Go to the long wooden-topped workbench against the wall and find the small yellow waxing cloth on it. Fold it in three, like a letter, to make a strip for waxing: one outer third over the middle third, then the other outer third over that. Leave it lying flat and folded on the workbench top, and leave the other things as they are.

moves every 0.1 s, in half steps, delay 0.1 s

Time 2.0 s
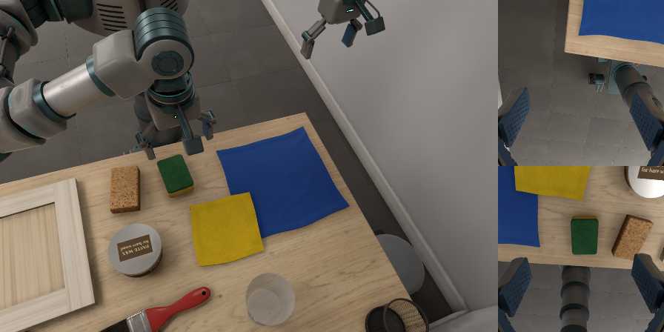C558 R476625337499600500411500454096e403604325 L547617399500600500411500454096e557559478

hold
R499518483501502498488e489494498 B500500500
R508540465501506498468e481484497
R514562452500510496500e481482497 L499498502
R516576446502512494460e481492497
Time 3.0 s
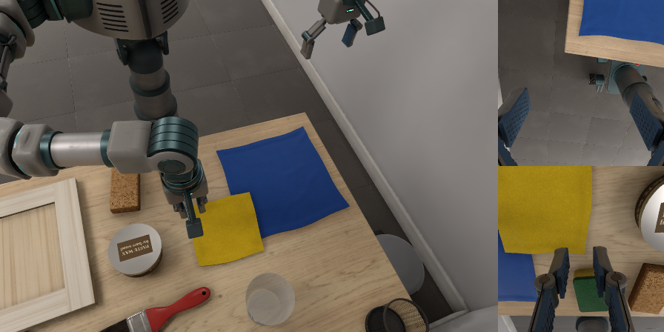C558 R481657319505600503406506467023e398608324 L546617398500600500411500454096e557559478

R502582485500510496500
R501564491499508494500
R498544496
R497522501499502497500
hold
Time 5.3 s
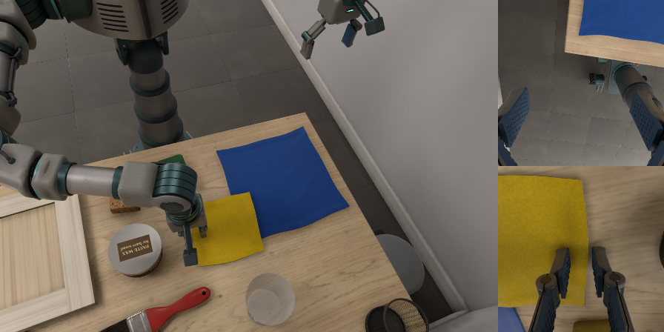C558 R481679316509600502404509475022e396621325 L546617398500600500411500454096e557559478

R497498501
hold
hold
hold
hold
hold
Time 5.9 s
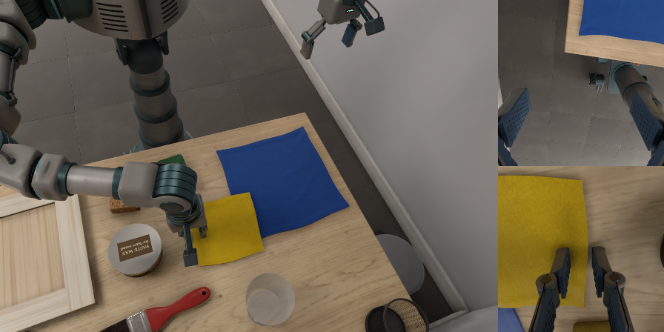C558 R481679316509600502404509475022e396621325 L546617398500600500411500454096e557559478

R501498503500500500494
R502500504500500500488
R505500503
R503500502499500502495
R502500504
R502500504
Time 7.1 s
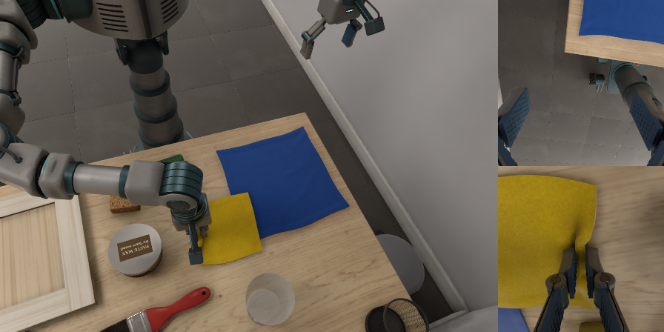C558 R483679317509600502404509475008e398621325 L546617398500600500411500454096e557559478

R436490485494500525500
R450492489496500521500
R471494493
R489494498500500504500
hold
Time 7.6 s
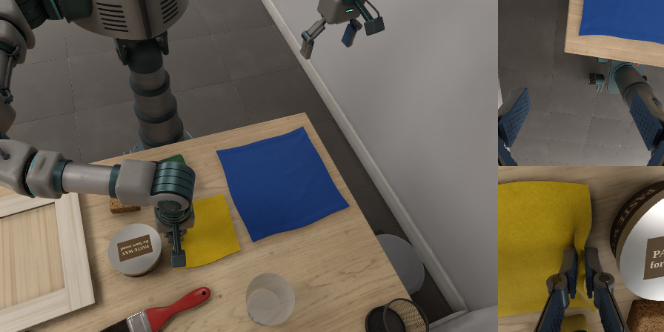C558 R471678313491600498404491475007e395617324 L546617398500600500411500454096e557559478

hold
R502488501495498511500
R505480503490494522500
R512478508491492525500
R518478509491494525500
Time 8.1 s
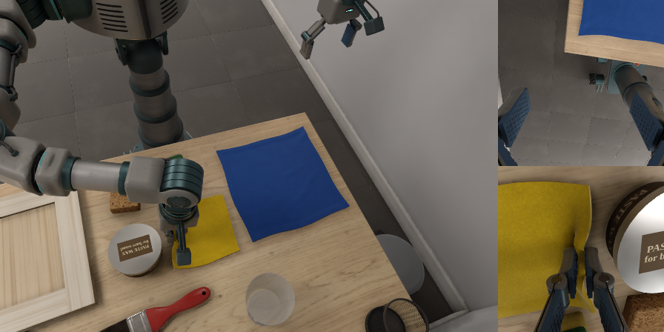C558 R471676313482598495405482473007e401615325 L546616398500600500411500454096e557559478

R521482511491494525500
R526486512491492525500e578480526
R527492513491492525500e581472533
R529496514492494523500e582480538
R526500514490494522500e582486543
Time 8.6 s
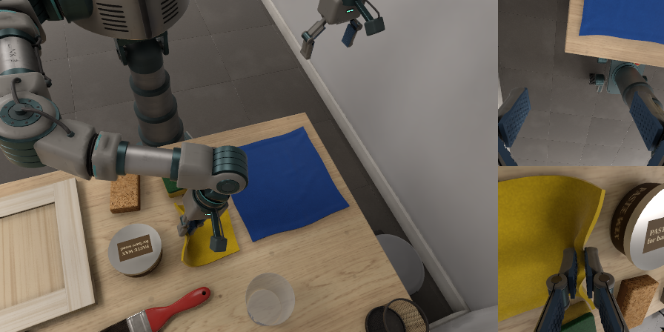C558 R478673316460590485415457469007e420609330 L546617398500600500411500454096e557559478

R526506514489492524500e581492552
R524512511489492524500e578506557
R520514510491492518505e561518549
R510506506499496497500
R499500502510498478517
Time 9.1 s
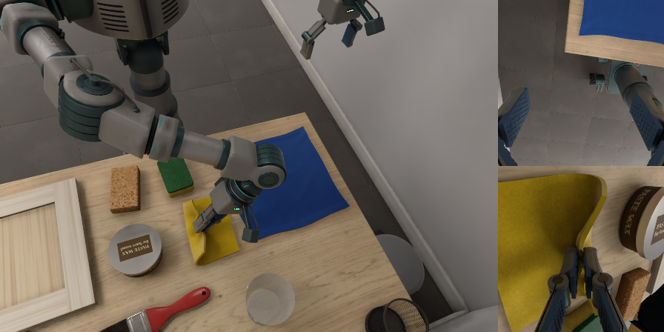C558 R486676319443578475428438469005e440609343 L546617398500600500411500454096e557558477

R493498500514500466500
R493498500515500465510
R496498500515500465500
R497500501515500465500
R497502501515500465500
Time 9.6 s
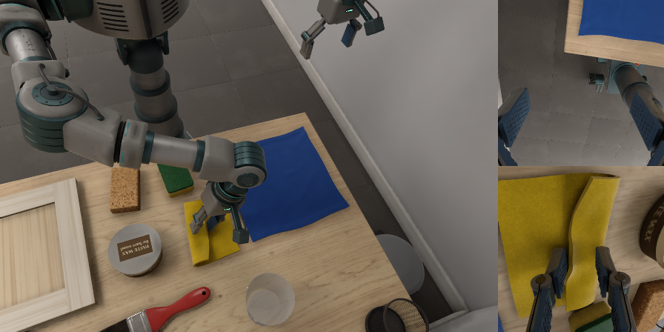C558 R486676319466593484415463463030e426606333 L546617398500600500411500454096e557558477

R496502500514500466500
R493502500516500467500
R493502500515500469500
R496504500508500479500
hold
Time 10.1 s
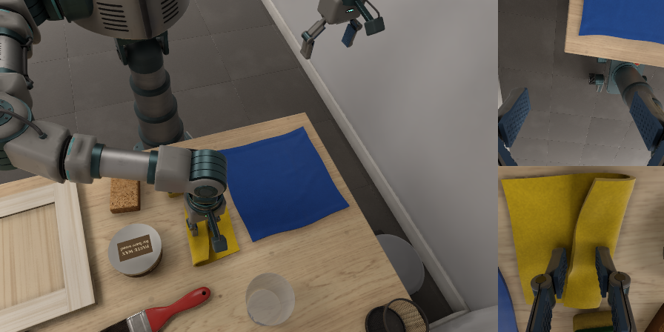C558 R485677319496600498409496460030e408608326 L546617398500600500411500454096e557558478

R499486502501500498500
R502472504500502500492
R519470507500506504500
R537476512497508508495
R550490515496510510500
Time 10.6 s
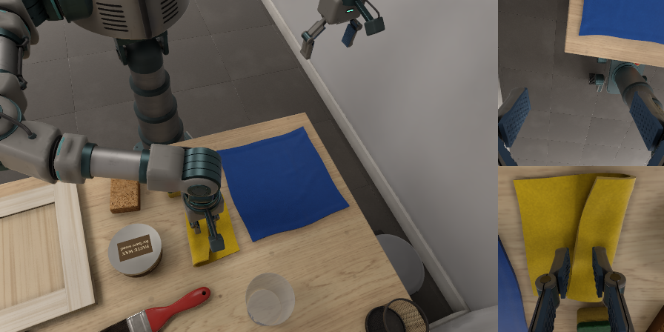C558 R487674320499600499408499462021e408607326 L546617398500600500411500454096e557559478

R551504516496512510500
R538514515496506507500
R520514510
R505508503
hold
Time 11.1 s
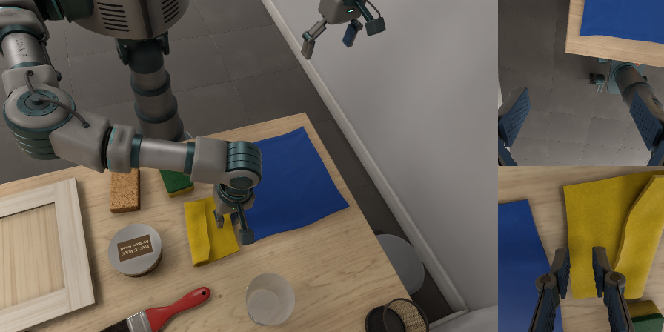C558 R499675323491600497406491468023e424608332 L547617398500600500411500454096e557558478

R496496500500500500500
hold
hold
R498504506500506500500
R501512510501512498500
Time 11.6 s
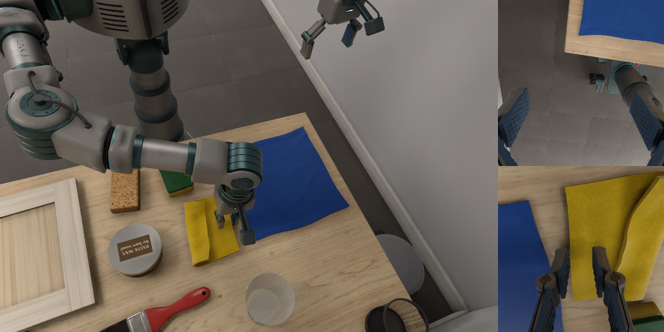C558 R499676323491600497406491468023e424608332 L546617398500600500411500454096e557558477

R500514507
R498512503500502500494
R494508501
R492502502500500500492
R490498501
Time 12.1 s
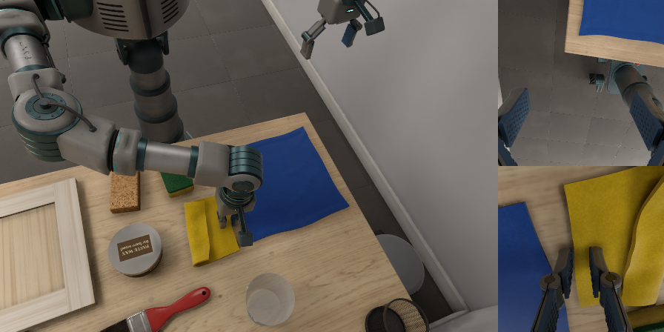C558 R499679324491600498404491473017e425611333 L546617398500600500411500454096e557558478

R489498498500500500496
R489498498
R491500499
R493500500501500498495
R493498500
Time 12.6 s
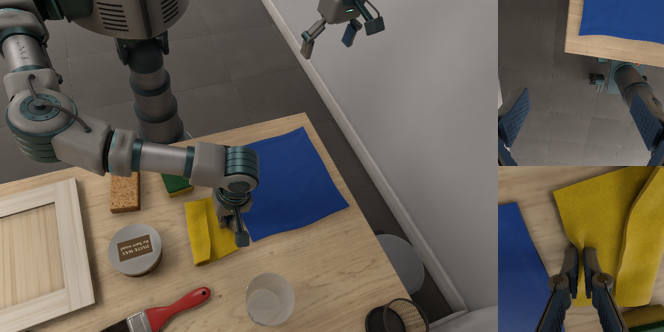C558 R498679324491600498404491473005e423610332 L546617398500600500411500454096e557558477

R494498501500500500500
hold
hold
R491488499502500485500
R485476498507500471500
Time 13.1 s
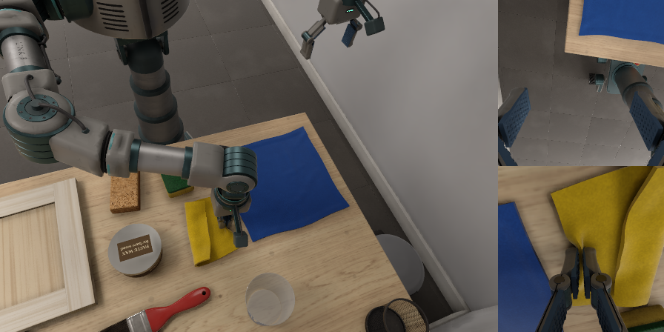C558 R497679324491600498404491473003e422610332 L546617398500600500411500454096e557558477

R479468496510500466500
R473468494512500467500
R467474493512500467500
R463482491510500466500
R459488490510498466500
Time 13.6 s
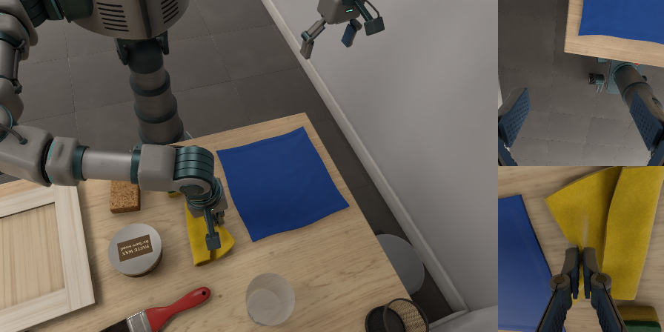C558 R492673322520598505406521474003e400611324 L546617398500600500411500454096e557558477

R456494491510498466500
R457502489511500464500
R460508491510500466500
R465514492510500466500
R468516494509500470514
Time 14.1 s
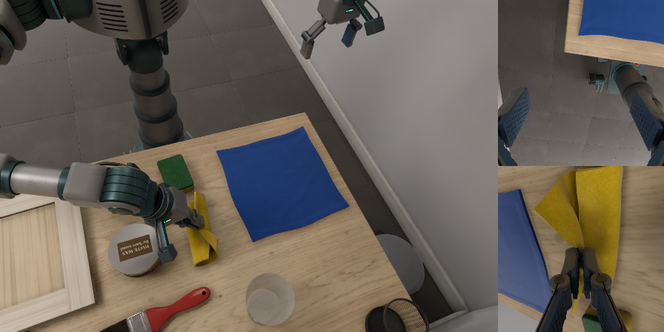C558 R481672319550586514418552476003e374619324 L546617398500600500411500454096e557559478

R481510497502500497508e483504504
R493500500493500522515e531474489
R502494501491500532500
R502498501491500537514
R500498500489500536500
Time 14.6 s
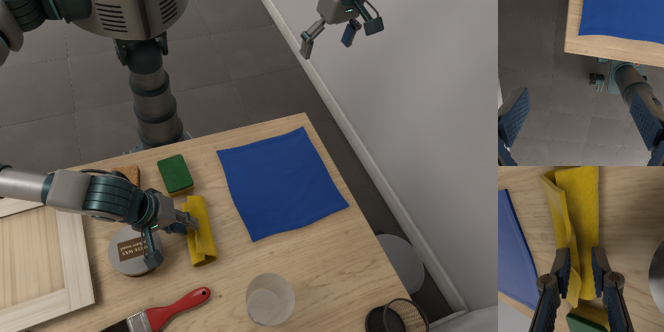C558 R477675318548587514417550477022e372619324 L546617398500600500411500454096e557559478

R499498502489500536500
R499500502489500536500
R501500503489500536500
R501502503489500536500
R502502501490500534500
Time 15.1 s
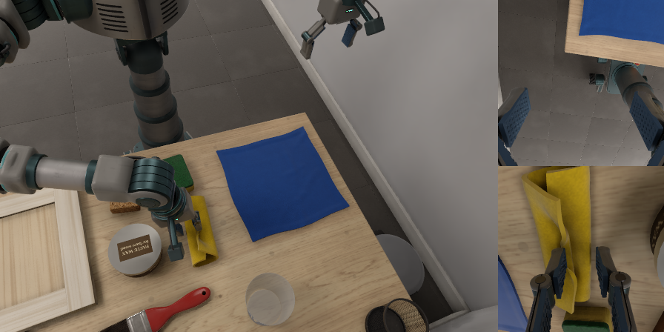C558 R477676318516599504405517473030e389612323 L546617398500600500411500454096e557559478

R500502500494500520500
hold
R496484502
R499468502500500500515
R517462506
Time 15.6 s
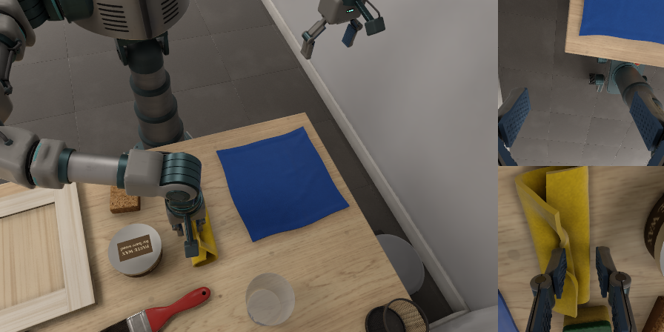C558 R478675318500600500404500472030e398609324 L546617398500600500411500454096e557559478

R533468512500508500534
R525482509500544500500e529486507
R510492504498582499524
R499496502498598499500
R494496501500604500523
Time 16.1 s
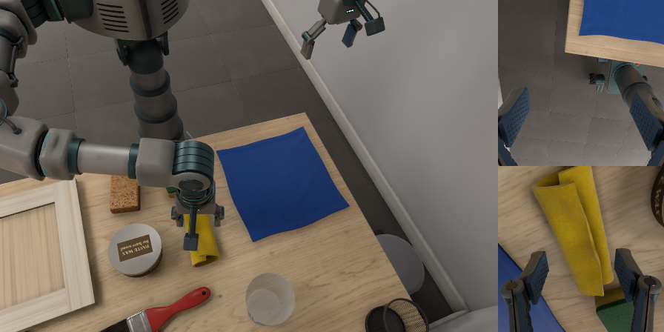C558 R484669319500600500400500505073e403605325 L546617398500600500411500454096e557559478

R494496501501604498500
R497498501499602497500
R497498501498602499500
R498498503500594500500
R498496503500558500500
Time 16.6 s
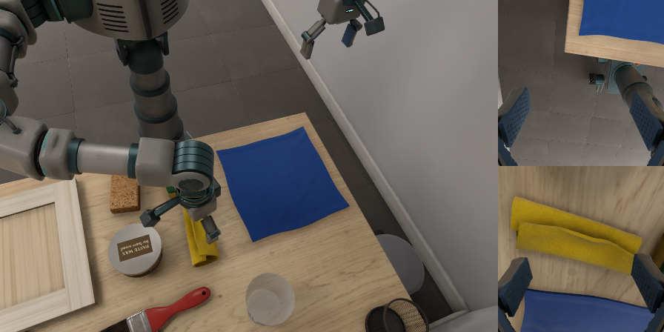C558 R483669319500600500449500586096e403605325 L546617398500600500411500454096e557559478

R497498501500520500500
hold
hold
R502518504499498497500
R508540505
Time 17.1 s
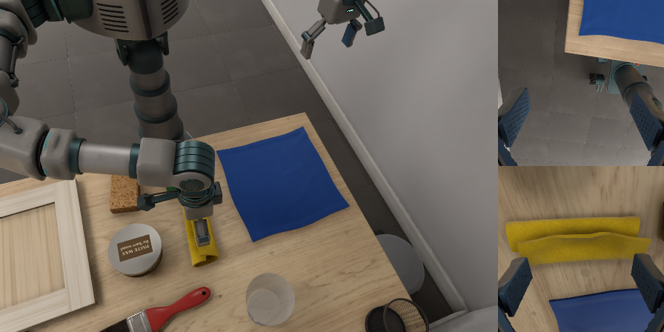C558 R483670320499600500473500596096e404605325 L546617398500600500411500454096e557559478

R505542503
R500532500
R493520500
R487512499
R487510499
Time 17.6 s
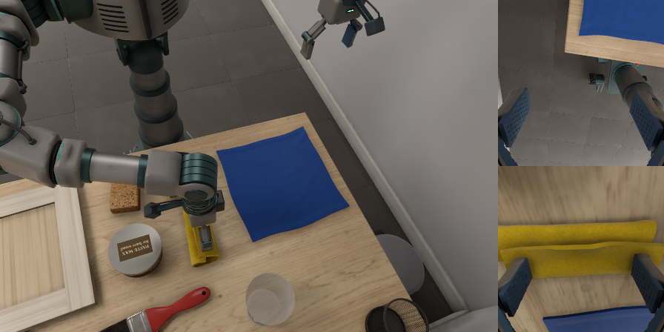C558 R485679320500600500472500596096e405610325 L546617398500600500411500454096e557559478

R488510500
hold
hold
hold
R494474501
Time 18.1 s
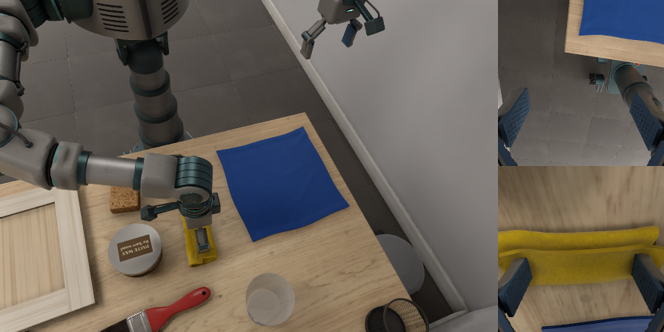C558 R483681320500600500472500596096e403611325 L546617398500600500411500454096e557559478

R489446502
R476422508e482456495
R464412515e463448495
R449414520
R437422524
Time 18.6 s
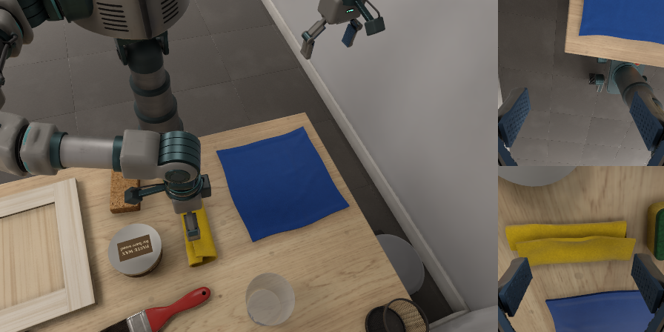C558 R477664322501600499472501596096e398602324 L546617398500600500411500454096e557558478

R429430526
R425436528
R425446528
R431456527
R446468522
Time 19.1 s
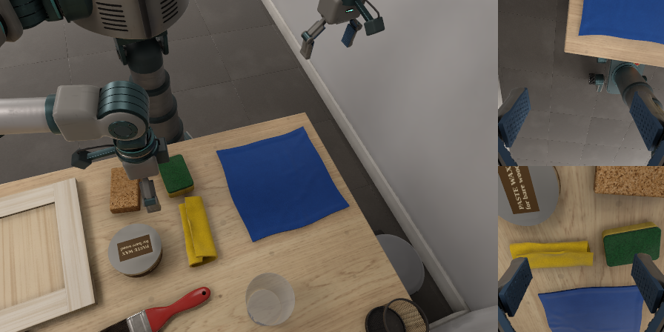C558 R458648329501600499472501596096e379593324 L546617398500600500411500454096e557558478

R461478516
R477488509
R491494504502500501500
hold
hold
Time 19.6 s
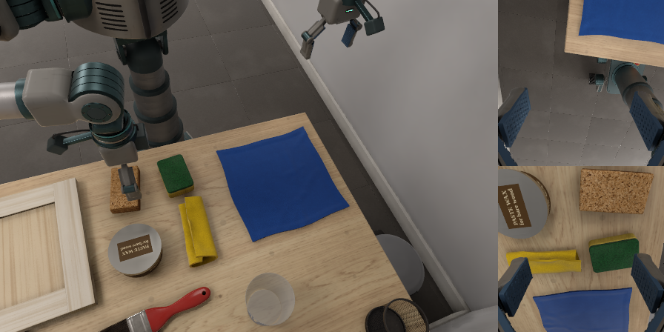C558 R451644331500600500472500596096e371592325 L546617398500600500411500454096e557559478

hold
hold
hold
hold
hold
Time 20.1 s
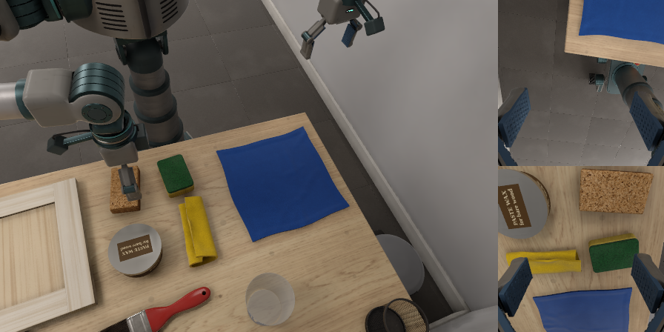C558 R451644331500600500472500596096e371592325 L546617398500600500411500454096e557559478

hold
hold
hold
hold
hold
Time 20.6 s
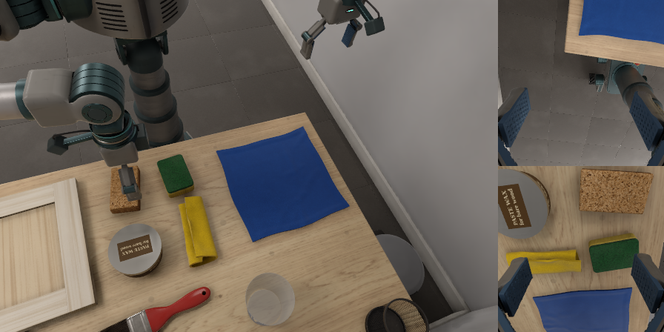C558 R451644331500600500472500596096e371592325 L546617398500600500411500454096e557559478

done
